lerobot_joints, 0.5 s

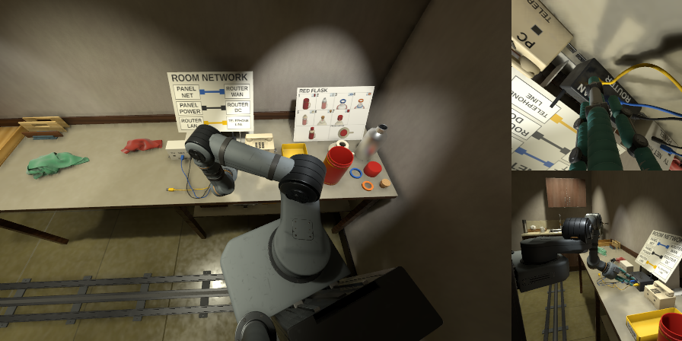R joints 28 -73 80 113 80 -74 125, 621 28 72, 78 -30 -54, -51 20 -84, 34. Torso joints 916. Base. Camera 5 142 897, 50 -21 -84, -39 -92 0
{"j1.pos": 28.1, "j2.pos": -73.3, "j3.pos": 80.3, "j4.pos": 112.8, "j5.pos": 80.2, "j6.pos": -74.2, "j7.pos": 124.6, "grip.pos": 27, "t1.pos": 916.3, "forward.pos": 0.0, "left.pos": 0.0, "turn_left.pos": 0.0}

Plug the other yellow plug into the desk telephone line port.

{"j1.pos": 26.1, "j2.pos": -75.7, "j3.pos": 76.5, "j4.pos": 119.3, "j5.pos": 83.5, "j6.pos": -74.6, "j7.pos": 127.9, "grip.pos": 27, "t1.pos": 916.3, "forward.pos": 0.1, "left.pos": 0.2, "turn_left.pos": 0.0}
